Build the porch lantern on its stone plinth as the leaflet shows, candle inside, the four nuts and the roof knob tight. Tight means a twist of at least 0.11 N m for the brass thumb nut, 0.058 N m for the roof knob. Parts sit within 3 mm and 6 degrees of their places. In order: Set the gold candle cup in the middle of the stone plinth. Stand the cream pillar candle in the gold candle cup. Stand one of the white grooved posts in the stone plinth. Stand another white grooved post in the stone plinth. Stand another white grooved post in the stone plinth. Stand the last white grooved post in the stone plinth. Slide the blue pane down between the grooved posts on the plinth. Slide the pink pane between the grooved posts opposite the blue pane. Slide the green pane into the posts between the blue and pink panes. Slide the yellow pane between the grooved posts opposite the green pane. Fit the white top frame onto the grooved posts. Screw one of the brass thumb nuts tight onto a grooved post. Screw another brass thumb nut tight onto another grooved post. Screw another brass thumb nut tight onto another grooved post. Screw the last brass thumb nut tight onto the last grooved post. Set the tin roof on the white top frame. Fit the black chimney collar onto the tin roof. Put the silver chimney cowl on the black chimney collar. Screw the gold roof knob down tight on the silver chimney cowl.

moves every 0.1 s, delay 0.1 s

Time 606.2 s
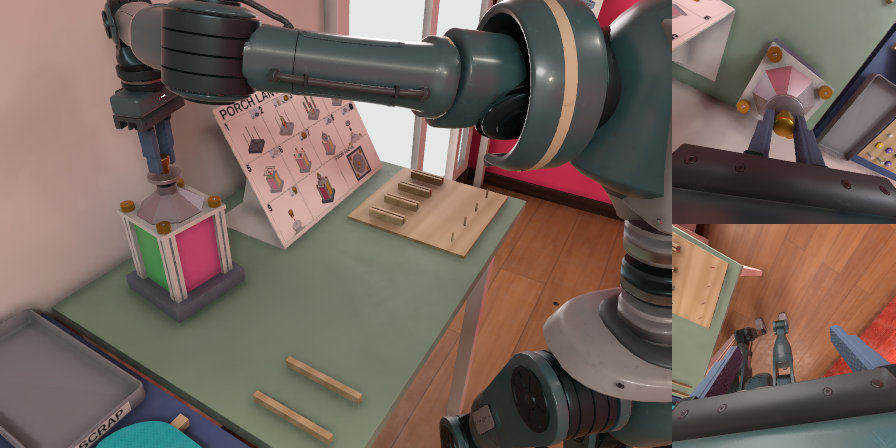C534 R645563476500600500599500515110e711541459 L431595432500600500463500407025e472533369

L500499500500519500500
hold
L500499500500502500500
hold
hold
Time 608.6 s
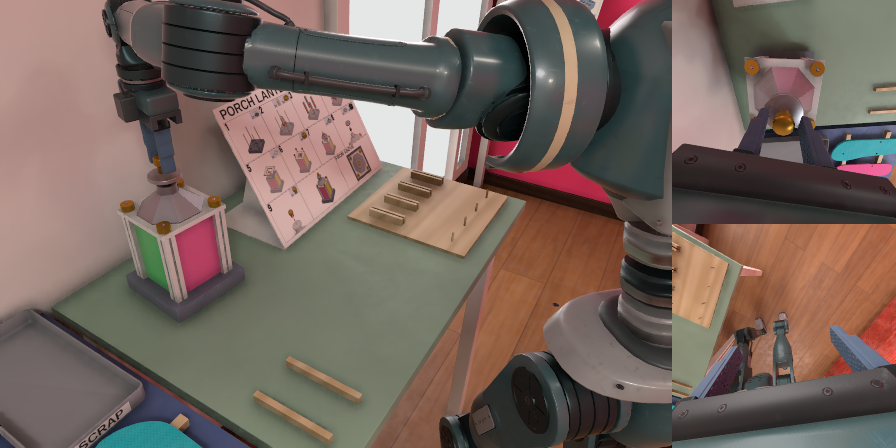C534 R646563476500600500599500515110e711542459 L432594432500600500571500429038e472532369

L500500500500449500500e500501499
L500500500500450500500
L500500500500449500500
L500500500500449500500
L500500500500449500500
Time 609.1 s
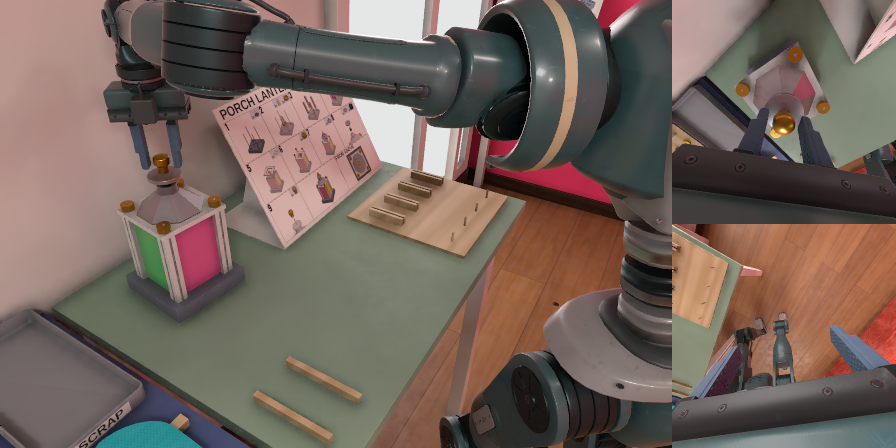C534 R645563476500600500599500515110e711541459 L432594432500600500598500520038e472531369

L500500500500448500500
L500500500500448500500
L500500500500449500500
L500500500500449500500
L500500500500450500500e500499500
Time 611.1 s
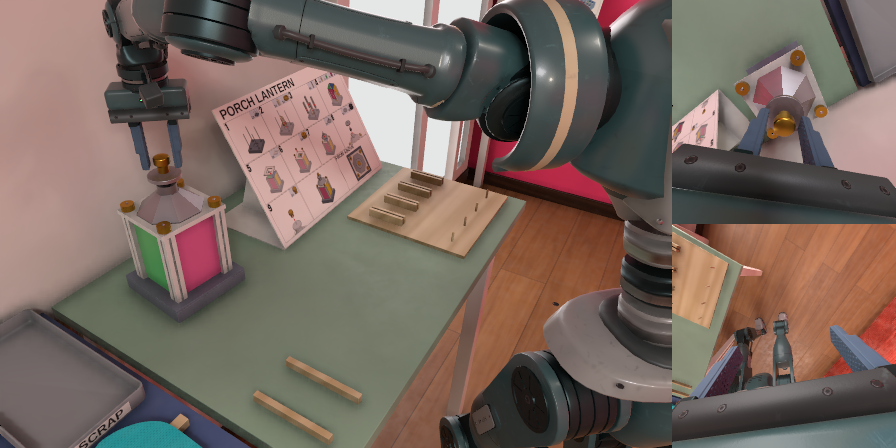C534 R646563476500600500599500515110e711541459 L432594432499600500401500483038e474524371

hold
hold
hold
hold
L500500500500503500500
L500500500500508500500
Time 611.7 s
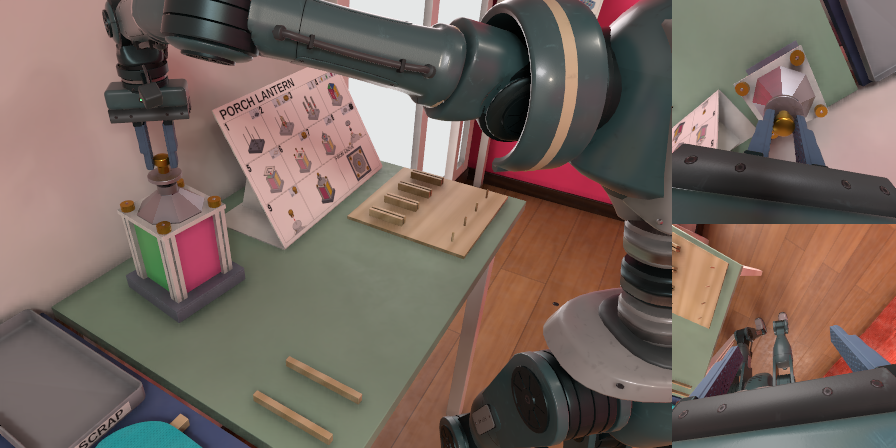C534 R646563476500600500599500515110e711541459 L432594432499600500401499484025e474524371

L500500500500514500500
L500500500500520500500
L500501500500523500500
L500501500500525500500
L500501500500527500500
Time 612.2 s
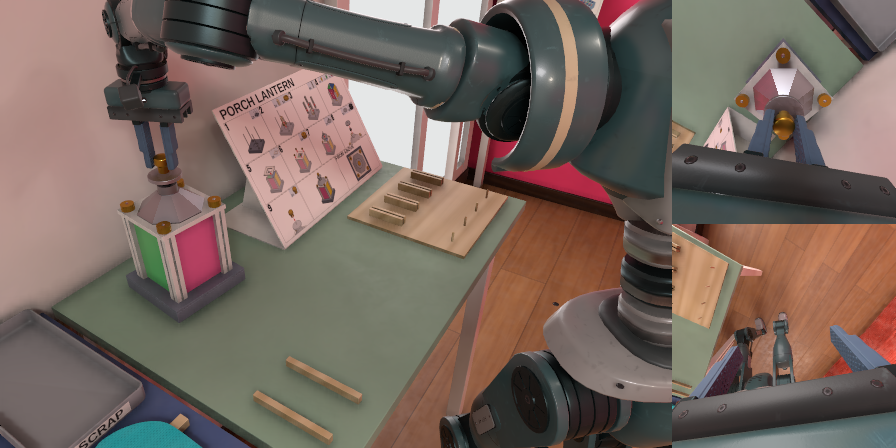C534 R646563476500600500599500515110e711541459 L431594432499600500402499518025e473525371

L500501501500527500500
L500501501500527500500
L500501500500527500500
L500501500500531500500
L501501500500538500500
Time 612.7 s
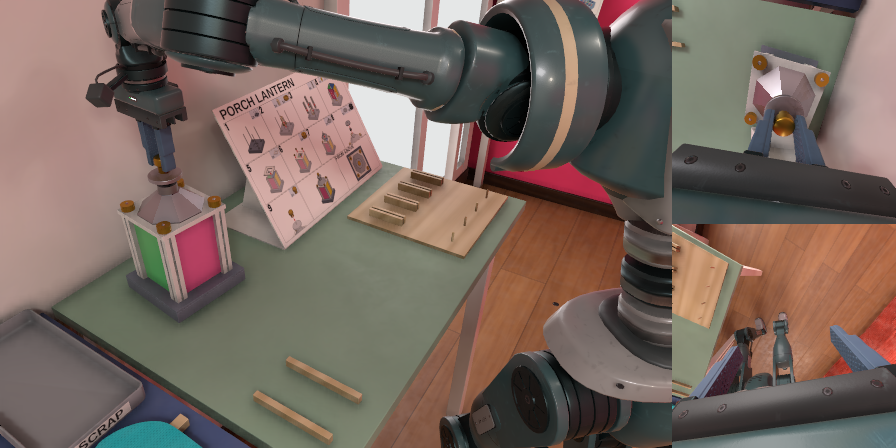C534 R646563476500600500599500515110e711541459 L431594432500600500425499566025e473526370

L501501500500544500500
L501501500499546500500
L501501500499545500500
L501501500500546499500
L501501500500546499500
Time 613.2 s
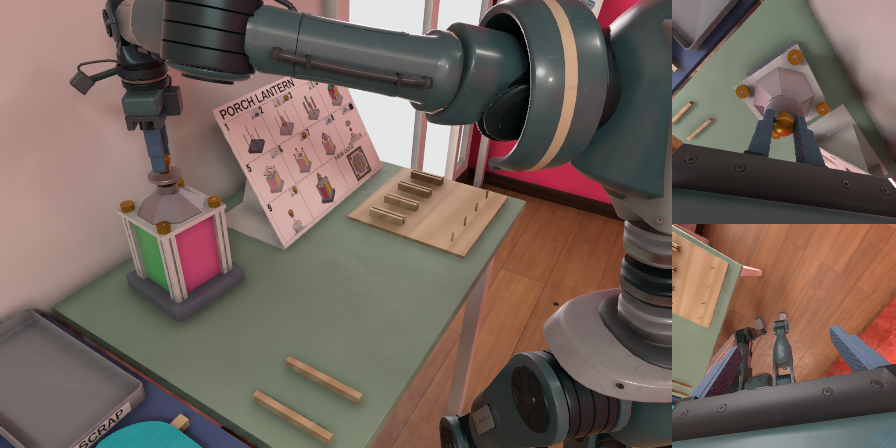C534 R645563476500600500599500515110e711541459 L431594432499600500499500600025e473528370

L501501499500546500500
L501501499500546500500
L500501499499546500500
L500502499499546500500
L500501499499546500500
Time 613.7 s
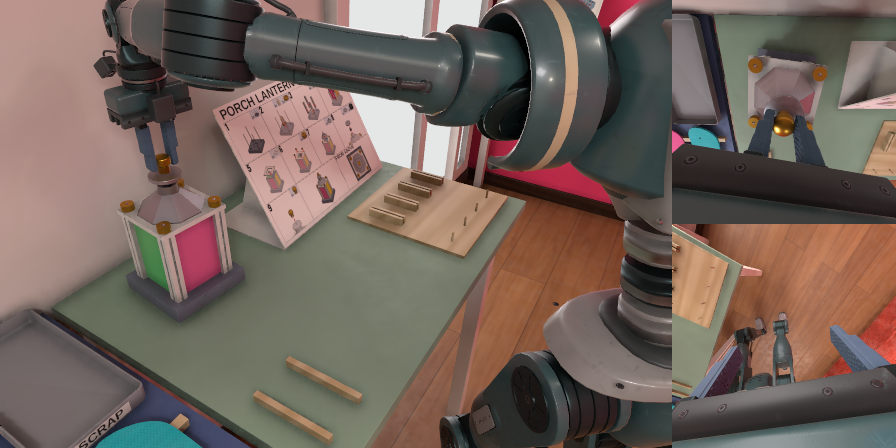C534 R646563476500600500599500515110e711541459 L432594432500600500577500564025e473530370

L500501498499546500500
L500501498500546500500
L500501498500546500500
L500502499499546500500
L500502499499545500500
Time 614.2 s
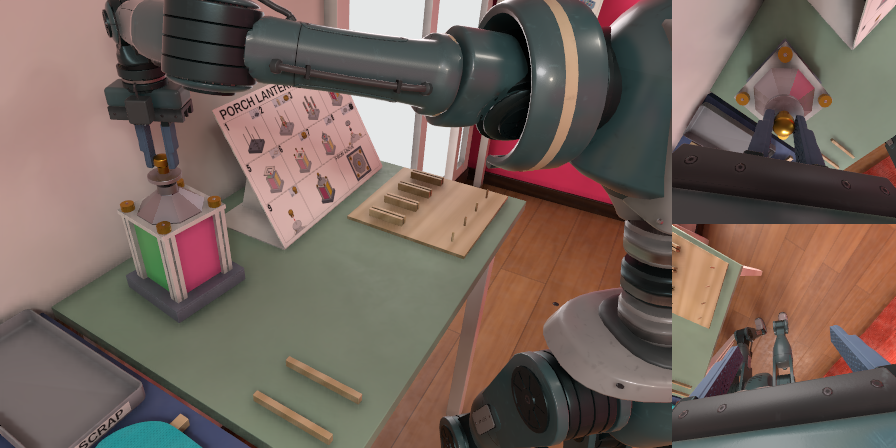C534 R646563476500600500599500515110e711541459 L432594432500600501598500481025e472531369

L500501498499545500500
L500501498500546500500
L499501498500546500500
L499500498499545500500
L499500499499546500500
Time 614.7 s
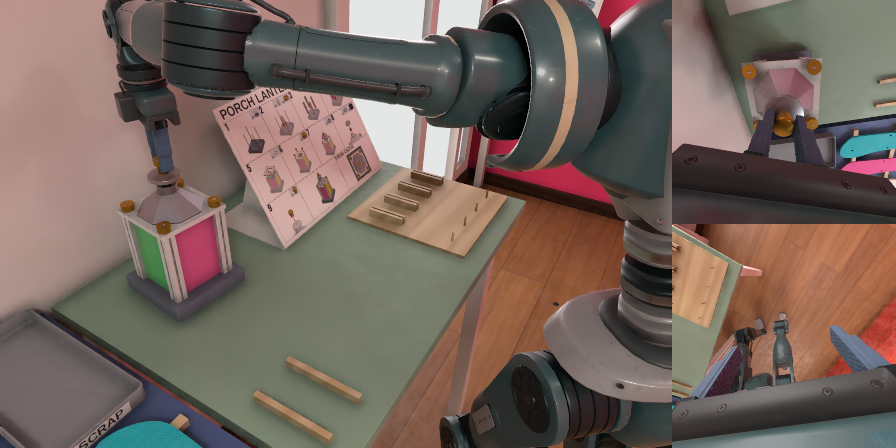C534 R646563476500600500599500515110e711541459 L432594432500600500548500412025e472531369

L500500499500546500500
L500501499500546500500
L499501500500545500500
L499501500500546500500
L499501500500536501500
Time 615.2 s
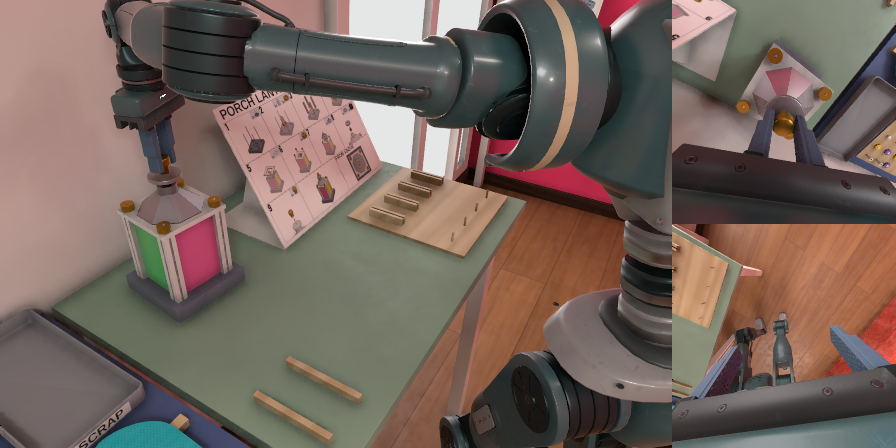C534 R646563476500600500599500515110e711541459 L432595432500600500463500407025e472532369

L499501500500516501500
L499501500500503500500
hold
L499501500500500500500
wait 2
L499501500500500500514
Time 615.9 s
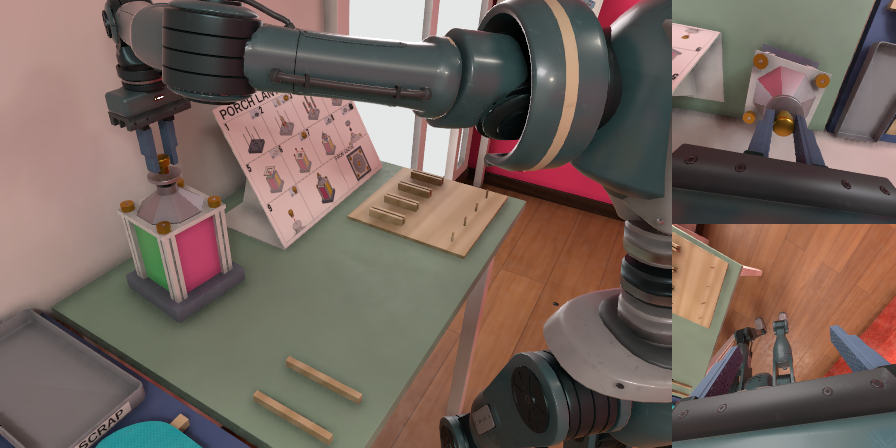C534 R646563476500600500599500515110e711541459 L432595432500600500442500419025e472533369

L499501500500500500513
hold
hold
L501500500500494500500e499504499
L500500500500483500500
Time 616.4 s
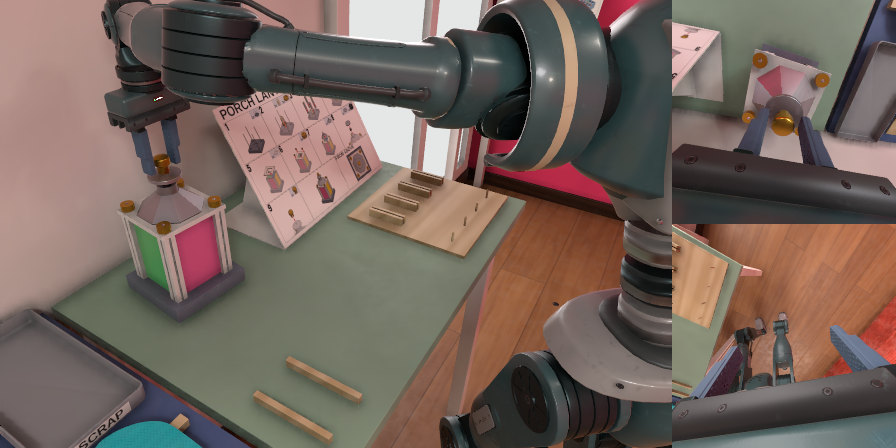C534 R646563476500600500599500515110e711541459 L431595431500600500443500418038e472533369

L500500501500471500500
L500500500500458500500
L500500500500452500500
L500500500500450500500
L500500500500449500500
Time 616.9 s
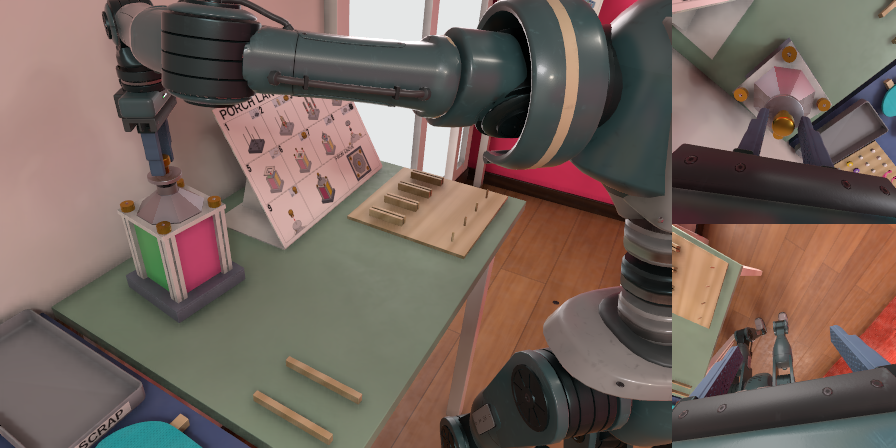C534 R646563476500600500599500515110e711541459 L432595432500600500510500401038e472533369

L500499500500449500500
L500499500500448500500
L500500500500449500500
L500500500500449500500
L500500500500449500500
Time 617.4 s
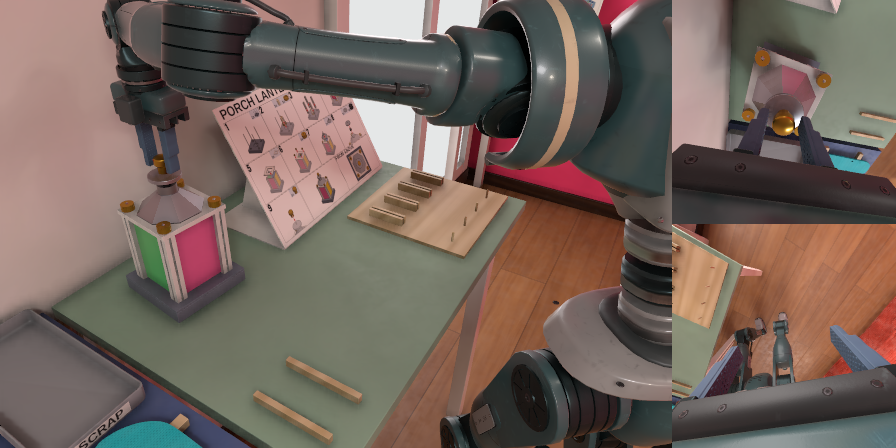C534 R646563476500600500599500515110e711541459 L432595432500600500589500454038e472532369

L500500500500449500500
L500500500500449500500
L500500500500450500500
L500500500500449500500
L500499500500449500500e500500500
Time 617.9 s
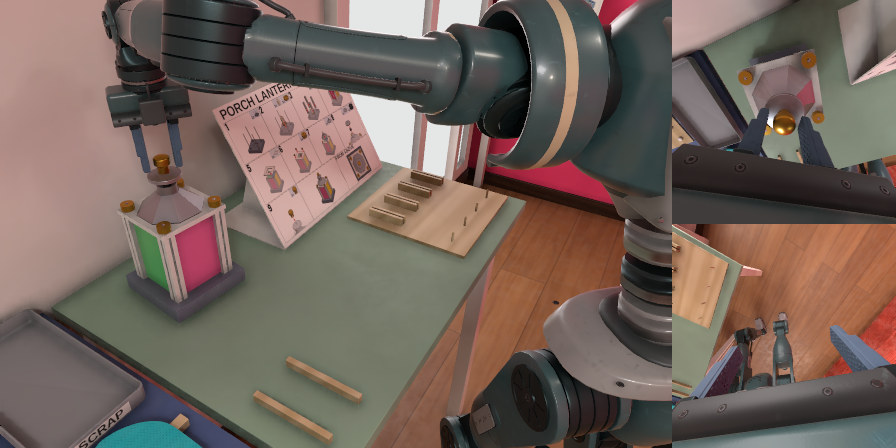C534 R646563476500600500599500515110e711541459 L432595432500600500588500547038e472530369

L500499500500449500500
L500500500500449500500
L500500500500449500500
L500500500500449500500
L500500500500449500500
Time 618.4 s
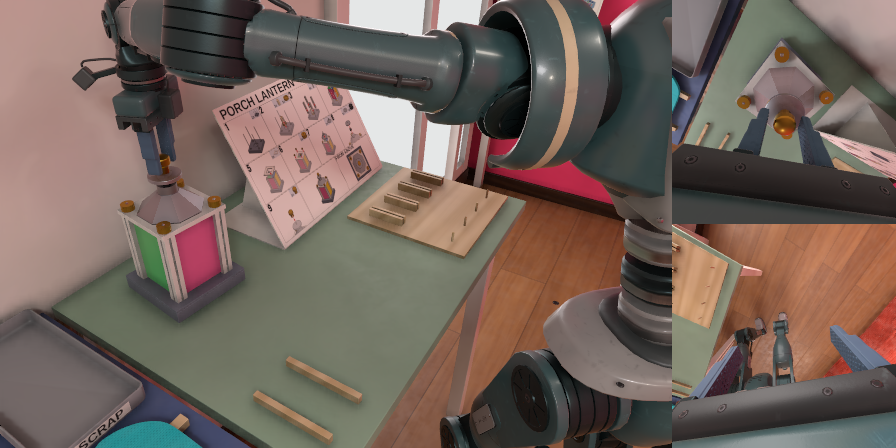C534 R646563476500600500599500515110e711541459 L432595432500600500509500600038e473529369

L500500500500449500500
L500500500500449500500
L500500500500450500500
L500500500500449500500e500499501
L500500500500448500500
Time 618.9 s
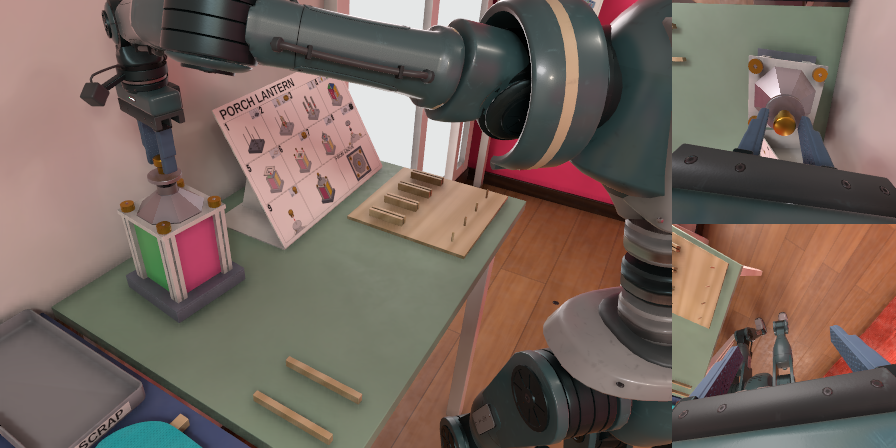C534 R646563476500600500599500515110e711541459 L431595432500600500423500563038e473526370

L500500500500449500500
L500499500500455500500
L501499500500466499500
L500500500500478499500
L500500500500491500500
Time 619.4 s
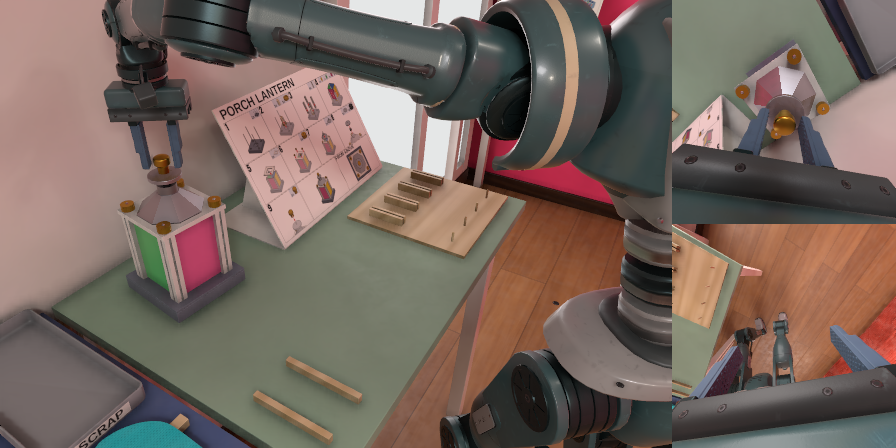C534 R646563476500600500599500515110e711541459 L432594432500600500401500488038e473524371

hold
L500500500
L500501500500500500483
hold
L500500500
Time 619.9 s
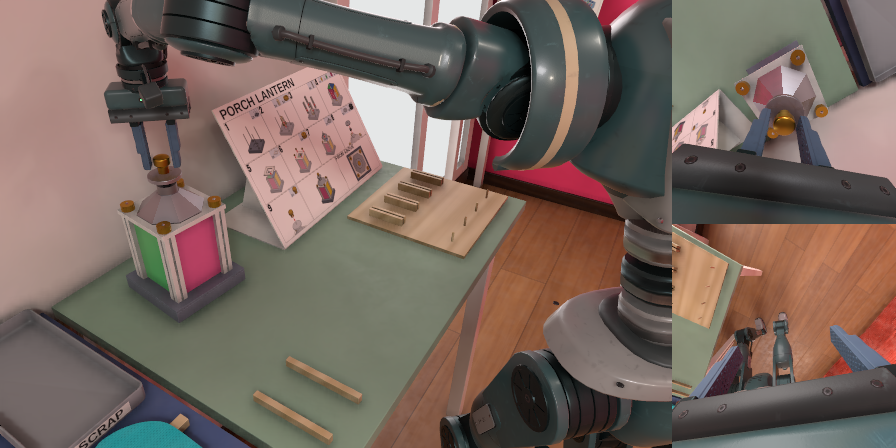C534 R646563476500600500599500515110e711541459 L432594432500600500401500483029e474524371

hold
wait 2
L500500500500503500500
L500500500500509500500
L500500500500515500500
L500500500500519500500
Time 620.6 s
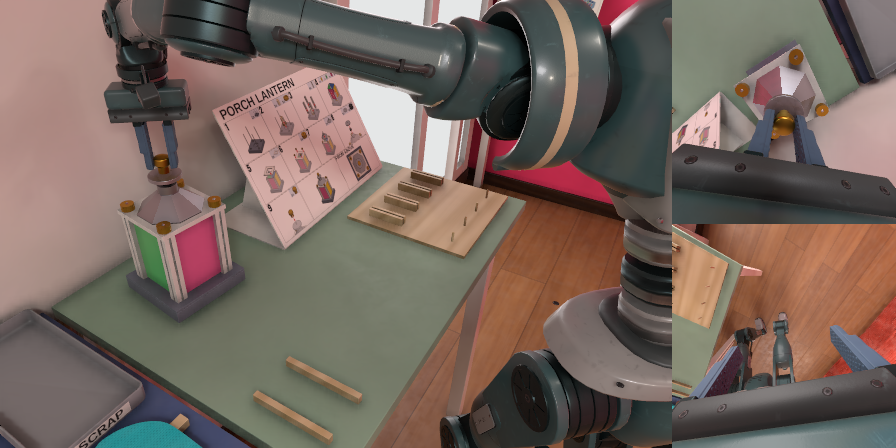C534 R646563476500600500599500515110e711541459 L432594432500600500401500489025e473524371

L500500501500523500500
L500500501500525500500
L500501500500527500500
L500501500500527500500
L500501500500527500500
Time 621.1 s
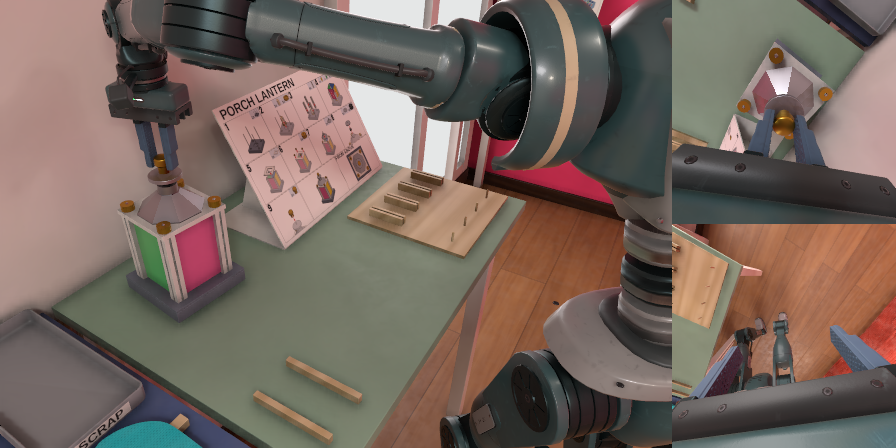C534 R646563476500600500599500515110e711541459 L431595432500600500406500533025e473526371

L500501500500527500500
L500501500500530500500
L500501500500537500500
L500501500500542500500
L500501499500542500500
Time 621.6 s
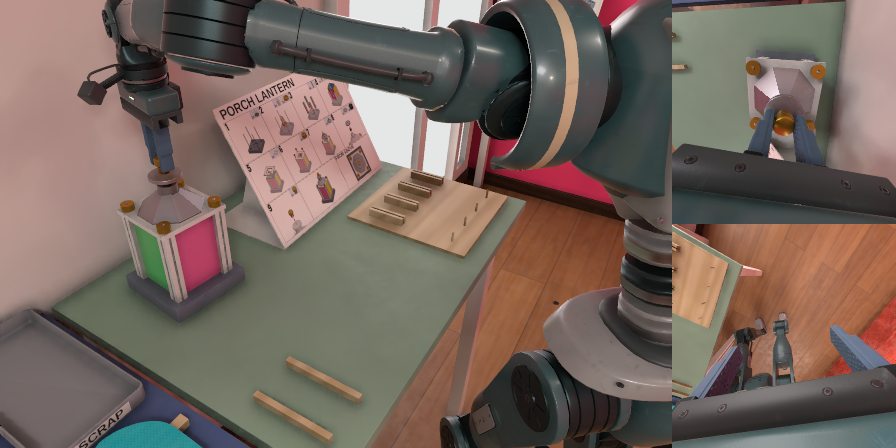C534 R646563476500600500599500515110e711541459 L431595432500600500441500581025e473527370

L500501499500543500500
L501501500500543500500e499506498
L501500500500543500500
L501500500500543500500
L500500500500543500500
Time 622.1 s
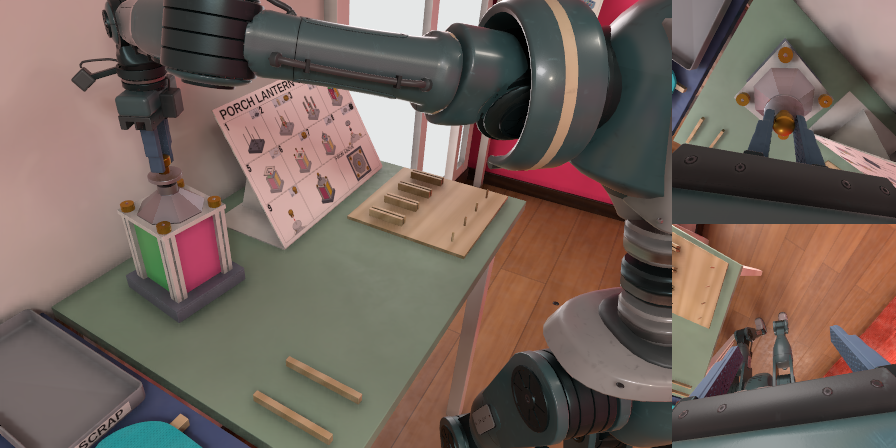C534 R645563476500600500599500515110e711541459 L432595432500600500519500598025e473529370

L500500499500543500500
L500500499500534500500
L500500499500516500500
hold
hold
